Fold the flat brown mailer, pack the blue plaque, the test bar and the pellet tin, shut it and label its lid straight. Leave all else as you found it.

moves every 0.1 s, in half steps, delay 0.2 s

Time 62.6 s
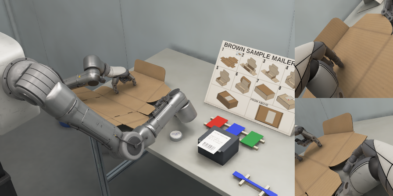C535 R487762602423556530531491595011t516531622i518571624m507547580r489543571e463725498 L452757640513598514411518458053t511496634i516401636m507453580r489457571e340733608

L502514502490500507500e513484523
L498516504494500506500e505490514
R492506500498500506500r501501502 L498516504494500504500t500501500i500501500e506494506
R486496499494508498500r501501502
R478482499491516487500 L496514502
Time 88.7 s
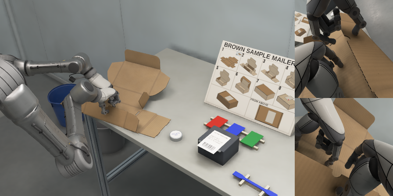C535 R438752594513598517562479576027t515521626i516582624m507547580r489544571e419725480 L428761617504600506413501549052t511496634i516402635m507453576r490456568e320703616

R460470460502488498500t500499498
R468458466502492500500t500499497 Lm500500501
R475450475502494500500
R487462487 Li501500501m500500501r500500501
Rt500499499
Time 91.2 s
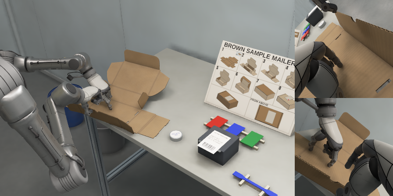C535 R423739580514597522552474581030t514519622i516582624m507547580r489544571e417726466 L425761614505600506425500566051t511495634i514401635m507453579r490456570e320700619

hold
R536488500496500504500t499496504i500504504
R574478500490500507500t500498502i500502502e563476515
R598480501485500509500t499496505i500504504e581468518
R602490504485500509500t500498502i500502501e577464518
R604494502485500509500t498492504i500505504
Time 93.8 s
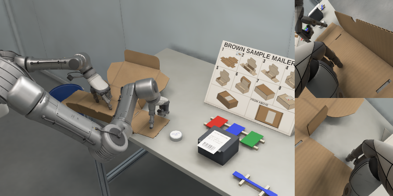C535 R490760577493599488553514584074t509490633i517612634m507547580r489544571e451706478 L425761614505600506425500566052t511495634i514401635m507453579r490456570e320700619

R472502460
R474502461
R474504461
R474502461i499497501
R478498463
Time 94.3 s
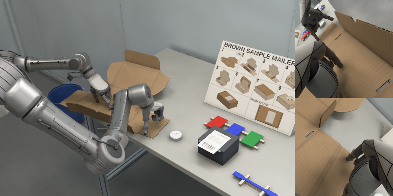C535 R484760567493599489553513584075t509490633i517614634m507547580r489544571e449708467 L425761614505600506425500566052t511495634i514401635m507453579r490456570e320700619

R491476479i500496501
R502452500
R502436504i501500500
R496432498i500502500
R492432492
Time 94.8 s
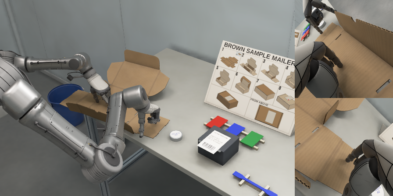C535 R480755560493599489553513584072t509490633i516610635m507547580r489544571e448708460 L425761614505600506425500566052t511495634i514401635m507453579r490456570e320700619

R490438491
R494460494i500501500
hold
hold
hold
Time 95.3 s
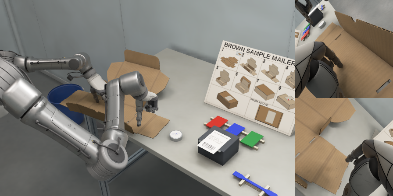C535 R479740559493599489553513584073t509490633i516611635m507547580r489544571e452704458 L425761614505600506425500566052t511495634i514401635m507453579r490456570e320700619

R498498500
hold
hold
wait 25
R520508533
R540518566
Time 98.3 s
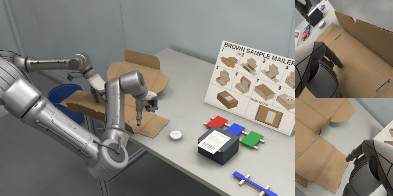C535 R479740559493599488553514584074t509490633i516612634m507547580r489544571e453703458 L425761614505600506425500566052t511495634i514401635m507453579r490456570e320700619

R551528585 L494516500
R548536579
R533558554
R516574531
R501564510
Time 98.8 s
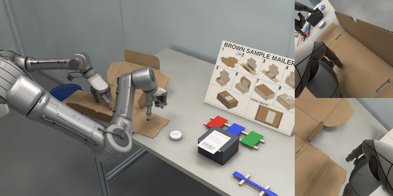C535 R489747575492599488553515584074t509490633i516612634m507547580r489544571e455702474 L425761614505600505425500566052t511496634i514401635m507453579r490456570e320700619

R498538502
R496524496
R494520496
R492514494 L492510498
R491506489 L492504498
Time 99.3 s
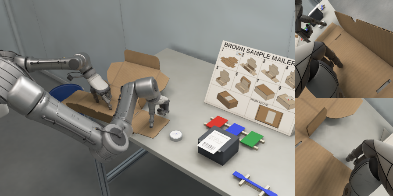C535 R490759577493599488553514584074t509490633i516612634m507547580r489544571e452705478 L425761614505600506425500566052t511495634i514401635m507453579r490456570e320700619

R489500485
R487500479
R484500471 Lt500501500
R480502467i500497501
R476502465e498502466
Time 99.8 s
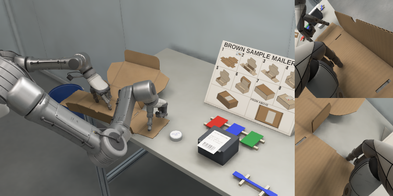C535 R488760574493599489553513584075t509490633i516615633m507547580r489544571e450707475 L425761614505600505425500567053t511496634i515401635m507453579r490456570e320700620

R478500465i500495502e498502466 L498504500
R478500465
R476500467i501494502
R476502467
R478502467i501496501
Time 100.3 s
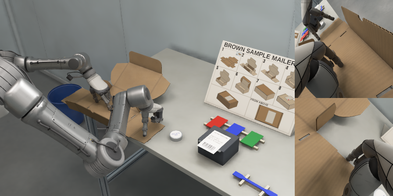C535 R482760565493599489553513584074t509490633i516613634m507547580r489544571e449708465 L425761614505600505426501567053t511497634i516401635m507453579r490456570e320700620

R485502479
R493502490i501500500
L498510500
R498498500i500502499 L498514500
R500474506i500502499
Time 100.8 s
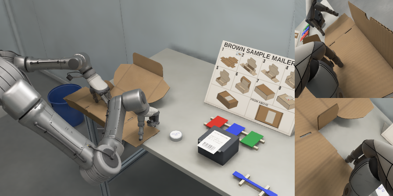C535 R479760560493599489553513584072t509490633i517609635m507547580r489544571e446709459 L425761614505600505426501567053t511497634i516401635m507453579r490456570e320700620

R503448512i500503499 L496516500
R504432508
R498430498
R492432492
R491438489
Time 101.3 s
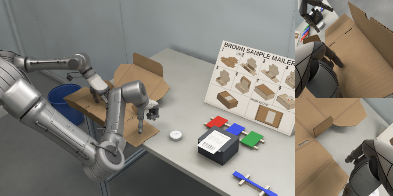C535 R479748560493599488553513584072t509490633i517609635m507547580r489544571e450706459 L425761614506600505426501567054t511498633i516402635m507453579r490456570e320700619

R494462494
hold
hold
hold
R472476508504502498500t501504501i499500500
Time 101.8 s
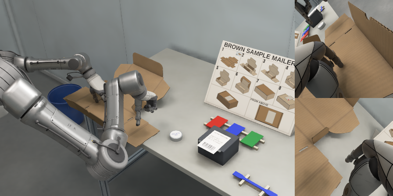C535 R478740559493599488553514584072t509490633i517609635m507547580r489544571e452704458 L425761614506600505426501567054t511498633i516402635m507453579r490456570e320700619

R441458519510502495500t500507502i499496501
R410468527517502491500t500517503i500486503m500500498r500500498
R394494530519500487500t500502500i500499500m500500501r500499500
R386510534519500487500t500501499i500501499m500500501r500500501
R388512538519502487500t500501498i500500498
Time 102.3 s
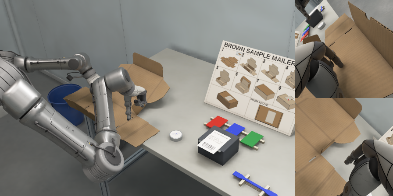C535 R463734564499600499555502584056t510502636i516600637m507547579r489544570e446710459 L425761614506600505426501567054t511498633i516402635m507453579r490456570e320700619

R388512536521502487500t501507499i500493499e427548516
R386510534521500487500t501509498i500491498e423544512
R388516532519500487500t502509495i500491495e417542512
R396528534519502489500t502509492i500490492e415538511
R422558538512500493500t502509490i500491490e431528508
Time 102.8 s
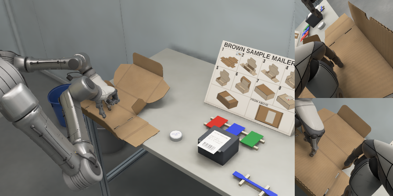C535 R437737573510599514555483582047t512508633i516594634m507547580r489544572e430720462 L425761614506600505426501567054t511497633i516402635m507453579r490456570e320700619

R454578540506500496500t501504495i500496495e451518511
R496556538500506500500t501503497i500497497e477508527
R528518536498514502500t500502502i501496499m500500499r500500499e496502544
R542498536498516504500t500507502i501491499m500500497r500500497
R544502536498514504500t501513500i502488498m500500496r500500497
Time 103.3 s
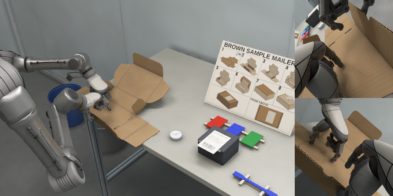C535 R426749583515597520557475579032t514517623i516583624m507547580r489544572e415727467 L425761614506600505426501567053t511497633i516401635m507453579r490456570e320700619

R542512536498510502500t500499499i499503500m500500501r500500501
R540522534498510500500t500498496
R536532530498512500500t500496496
R533540526500512502500
R527548519500508502500e505496520
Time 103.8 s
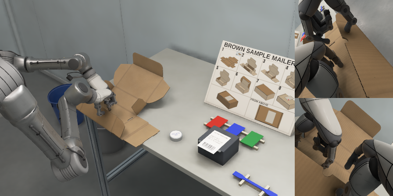C535 R436752592515598516566478572031t514517623i516581624m507547580r489544571e416726478 L425761614506600505426501567053t511497633i516401635m507453579r490456570e320700619

R523556515500504500500t501505501e517492511
R518556509t501510502e516496505
R516556507t502513503e502502496
R506506506500500500500t502513504e498500500 L506506506500500502500
Rt502514504
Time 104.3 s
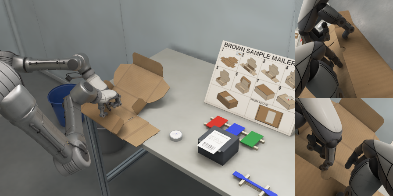C535 R439756595512598513569482570037t514511618i516582624m507547580r489544571e419724484 L424761613506600506425500567054t511497634i514401635m507453579r490456570e320700619

Rt502512505
Rt501510503
hold
R498508496504498494500t501509502 L496508496
R491496489509488490500t501507502 L498512498
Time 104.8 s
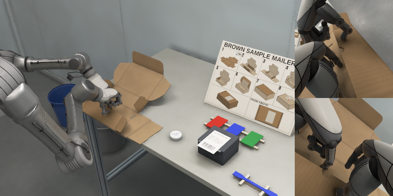C535 R440755596511599512570484570028t515520622i516582624m507547580r489544571e419724485 L425761615506600506425501566054t511497634i515401635m507453579r490456570e320700619

R481486479511482487500 L498516500
R474478471509482490500t500503501
R468476468504486494500t500499500
R464478466502488496500t500497500
R464480466502490498500t499496499
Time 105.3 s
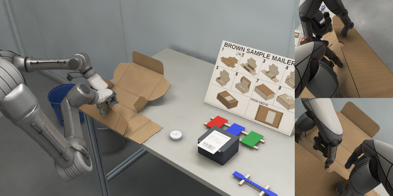C535 R436751592516597519560475576022t516526624i516582624m507547580r489544571e420724477 L425761614506600506425501566054t511498633i515401635m507453579r490456570e320700619

R470474470502492500500t499496499e504500470
R473468475502492500500e507498478
R477462479502494498500t500497499e507498488 L498516498
R481466481 L496516496
R483478483500498500500 L490516491
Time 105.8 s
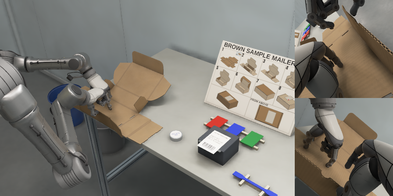C535 R428744584516596522554473580028t515521623i516582624m507547580r489544571e420725469 L425761614506600506425501566054t511498633i515401635m507453579r490456570e320700619

R487490485 L485516485
R487496485 L479514479
R489496487 L479514479
R492496494 L483514487
L490514493498500502500
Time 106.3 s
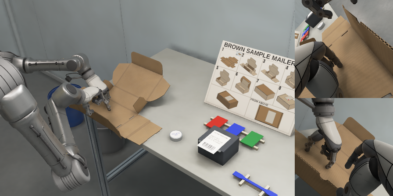C535 R424740580516596523553472580029t515519622i516582624m507547580r489544571e419725466 L424761612506600506425501567054t511498633i514401635m507453579r490456570e318700619

hold
hold
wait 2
R500500496
hold
hold
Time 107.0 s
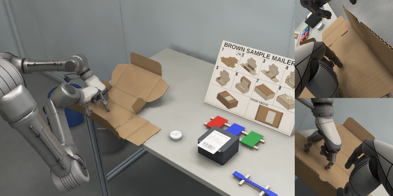C535 R424740580516596523553472580029t515519622i516582624m507547580r489544571e418725466 L423761611506600506425501566054t511498633i514401635m507453579r490456570e317701619

hold
R508494462504504496500 L494518498
R518490425510508493500 L494520498
R523492401513512491500e486490387 L492522498
R526498397513512489500e482482381
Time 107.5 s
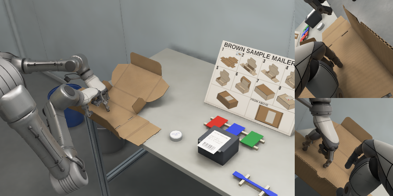C535 R425739575518595524554470579029t515519622i516582624m507547580r489544571e418725463 L423761611506600506425501566054t511498633i514401635m507453579r490456570e317701619

R526504397513512489500e477474377
R524506397515512489500e469468376
R523504399515512491500e464462380
R521504405513512491500e462458394
R513504439508508492500
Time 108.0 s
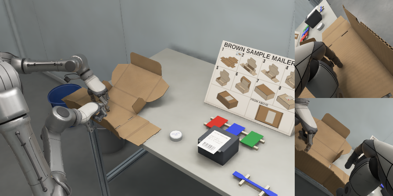C535 R431738550529590533558456568029t515519622i516582624m507547580r489544571e412720432 L423761611506600506425501566055t511498633i514401635m507453579r490456570e317701619

hold
hold
R500500502
hold
Rt499498503i500504504m500500505r500499501
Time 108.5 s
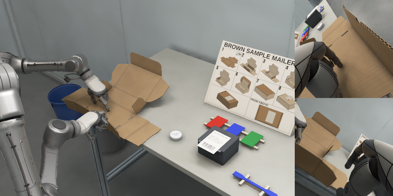C535 R434739540534587537559450563029t515519622i516582624m507547580r489544571e407714418 L423761611506600506425501566055t511498633i514401635m507453579r490456570e317701619

Rt498490509i502514510m499503522r500498514
Rt496480511i504523510m498525544r499508540
Rt496477507i505520506m500550546r497548556
Rt497482501i506513501m501559528r499567542
Ri505505500r501555516
Ri503503499m501518500r502524500
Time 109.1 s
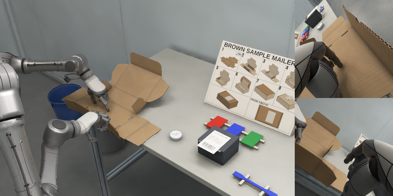C535 R434739539534587536559450563073t510499634i520607635m505572626r488555616e407714418 L423761611506600506425501566055t511498633i514401635m507453579r490456570e317701619

Ri501501500r501509498
R500504500t501504501i500498501m500497501r500502499
R502524498t501505501i500497500m500495501r500497499
R504546498t501506501i500495500m500494500r500494500
R504558496t501505500e490502497
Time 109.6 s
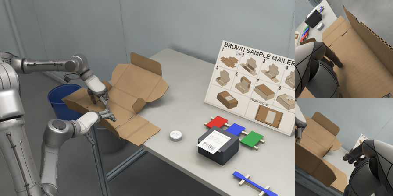C535 R434739539534587536559450563103t509491633i525611635m507611635r489612632e407714418 L423761611506600506425501566055t511498633i514401635m507453579r490456570e317701619

R504560496t501505500i500496500m500495500r500494500e492502498
R504560494t501507500i500493500m500493500r500492500e490502499
R502560494i500491500m500490500r500490500e488502501
R500560496t501507500i500490500m500490500r500490500e490504505
R504554500t501508500i500490500m500494500r500495500
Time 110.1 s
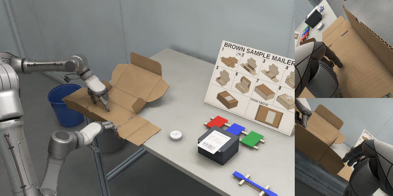C535 R435753538534587536559450563084t510501634i524602636m507602635r489601631e404715417 L423761611506600506425501566055t511498633i514401635m507453579r490456570e317701619

R513534513t501504500i500496500m500495500r500495500
R523512525t501504500i501496500m500496500r500496500
R528500532t501504500
R530500532498498502500t500505500i500497500m500499500r499500500
R536496530496488504500t500501500i500501500m500501500r500501500
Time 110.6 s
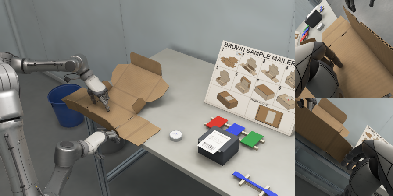C535 R438764540534587537559450563064t512510634i525590636m506590635r489590631e404716420 L423761611506600506425501566055t511498633i514401635m507453579r490456570e317701619

R540494530492476506500t500498500i500503500m500502500r500502500e593476513
R540490530487470509500t499496500i500504500m500504500r500503500 L494522498
R534488532483468513500t500498500i500501500m500503500r500501500
R522482535477474515500t499496500i500503500m500506500r500504500
R510476539471480516500t500498500i500502500m500503500r500502500
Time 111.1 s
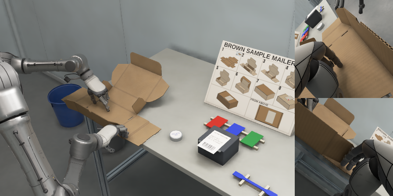C535 R447763548526590536551456574063t512511634i525591636m506590635r489591631e421713426 L423761611506600506425501566055t511498633i514401635m507453579r490456570e317701619

R498474540469490516500t499496500i500507500m500504500r500504500
R486474537467500516500t500499500i500505499m501500500r500501500
R476472535467508518500t499496500i500508499m500503500r500504500
R468470534469514518500t500498500m500501500r500502500e543490592
R464472540471518516500t500497500i500506500m500502500r500503500
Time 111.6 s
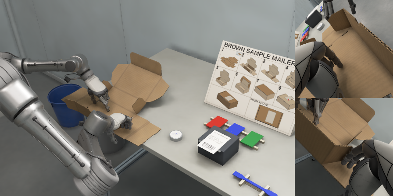C535 R449759557508598516545482587072t511507634i525595636m507596635r489595631e448702440 L423761611506600506425501566055t511499633i514402635m507453579r490456570e317701619

R464474544475520513500t500501500i500498500m500498500r500498500
R462478542481518511500t501504500i500494500m500496500r500496500
R462484536485518509500i501493500m500495500r500495500
R470490528490514507500t501504500i501494500m500495500r500495500
R481494521496510502500t501505500i501493500m500494500r500494500
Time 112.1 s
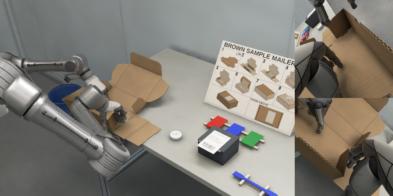C535 R440752565495600494558508581074t511506634i524597635m507595635r489596631e454703462 L423761611506600506425501566055t511499633i514401635m507453579r490456570e317701619

R487498517t501508500i500499500m500495500r500495500
R489502513502504498500t502510500m500494500r500494500
R491502512502504498500t502510500m500493500r500493500
R491504510502504498500t502509500m500494500r500491500
R491502510502502498500t501509500m500493500r500490500
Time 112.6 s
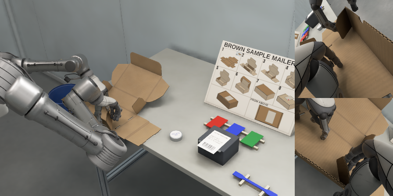C535 R435751570492599490564512576057t513516634i525591635m507587635r489587631e450706472 L423761611506600506425501566055t511499633i514401635m507453579r490456570e317701619

R492502508502502498500t501508500m500492500r500489500
R492500508504502498500t501509500m500490500r500489500
R492500506504504498500t500497500m500490500r500495500e498502506
R494500506502504498500t500499500i500498501m500500499r500505500
R496500504502502498500t501511497i500492500m500499498r500509500
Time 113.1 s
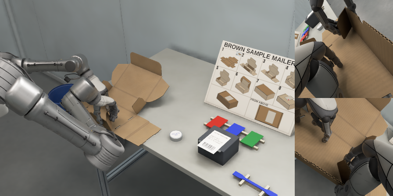C535 R433752573494600493566510574038t515529634i524592635m507575636r489571632e448708473 L423761611506600506425501566055t511498633i514401635m507453579r490456570e317701619

R496500504502502498500t502524493i499485499m500496497
Rt501520494
Rt500513496m500493498
R500500500t498503499i500499500m500494498
R500498496498498500500t497499501m500493499r500499500
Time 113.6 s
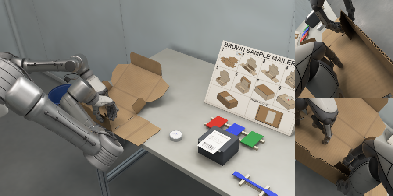C535 R432752573495600495568507573016t517542631i524579635m507570634r489578632e447709474 L423761611506600506425501566055t511498633i514401635m507453579r490456570e317701619

R500498494498498502500t498500501m500496500r500498500
R502498492498498502500t500501500m500501500r500499500
R505498490498496502500t501503499i500499500
R509498488498496502500m500502500r500501500
R513498489496496504500i500499500m500499500
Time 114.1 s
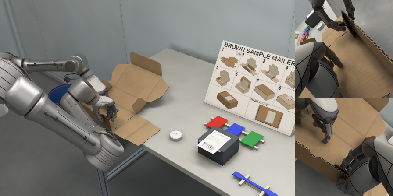C535 R432752572494600494567509574015t517541632i524577635m507567634r489577632e449708473 L423761611506600506425501566055t511498633i514401635m507453579r490456570e317701619

R517498485496494504500m500499500
R521500483498492502500t500501499i500501500m500500499r500501500
R527504477500490500500t500497499i500505500m500504499r500504500
R532504472504488496500t500501499i500501500m500501500r500501500
R536504464510484493500t500498500i500503500m500503501r500503500
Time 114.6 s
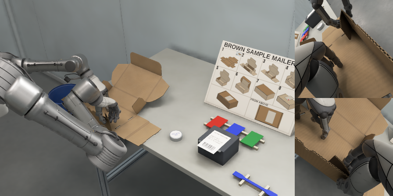C535 R436752569493599491563512577014t517542631i524577635m507568633r489578632e451705469 L423761611506600506425501566055t511498633i514401635m507453579r490456570e317701619

R534500460515482491500t500499500
R526472469510486493500t498491501i500505500m500507500r500505500e523466447
R515440483t498490502i500501500m500504501r500500499e529462476
R510424493502498500500t498486502i501504500m500506501r500502500e532462492
R508428492502498500500t497486502i501507501m500508501r500505500e528466494
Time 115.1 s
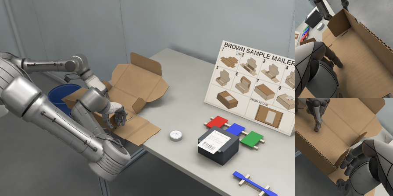C535 R444750560499600498553502585024t517538631i524583635m507573634r489582632e456699455 L423761611506600506425501566055t511499633i514401635m507453579r490456570e317701619

R504454494t497485502i501510501m500511501r500509500
Rt498486501i500511500m500511500r500510500
R500498500t498487500i500511500m500511500r500510500
Rt498488500i500511500m500511500r500511500
Rt498489500i500509500m500511500r500511500
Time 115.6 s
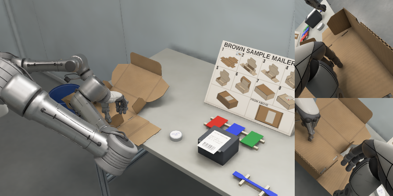C535 R446736559499600500552500586059t513516634i525594636m507587635r489591631e461692453 L423761611506600506425501566055t511499633i514401635m507453579r490456570e317701619

Rt499492500i500507500m500508500r500508500
R498498504i500503500r500503500
R502488534i500499500r500499500
R508472569t500499500r500498500
R529466562i500498500
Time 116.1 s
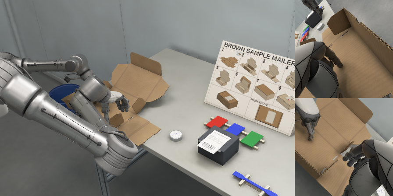C535 R446736559499600500552501586089t510500634i525609636m507602635r489606632e461692453 L423761611506600506425501566055t511499633i514401635m507453579r490456570e317701619

R553468523i500498500
R572478474i500498500
R579486442i500498500e524448427
R580492426i500498500e519442411
R576490426e513440413
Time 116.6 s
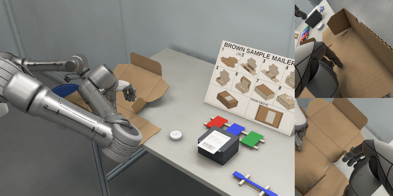C535 R458729565499600499552501586088t510499634i525604636m507602635r489604632e467685455 L423761611506600506425501566055t511498633i514401635m507453579r490456570e317701619

R551492447
hold
R502498498
hold
hold
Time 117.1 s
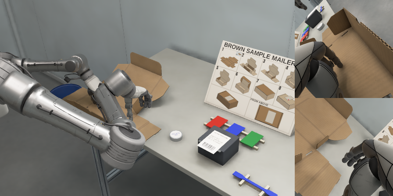C535 R471728552499600500552501586087t510499634i525603636m507602635r489604632e469676442 L423761611506600506425501566055t511499633i514401635m507453579r490456570e317701619

hold
hold
R498502502500498498500
R496504502498494498500e496510502
R492508502496488498500e492518502
R488510499496482498500e488524499
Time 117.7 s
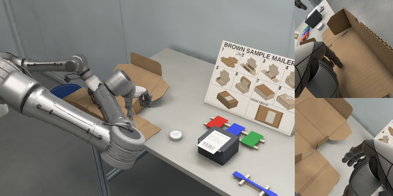C535 R471728552500600499551500586087t510499634i525603636m507602635r489604632e469676442 L423761611506600506425501566055t511499633i514401635m507453579r490456570e317701619

R484514499496476498500e482530499
R482516497494472498500e476538499
R480520497494466496500e472544498
R480522495496462496500e466548496
R480524495498458494500e460552494
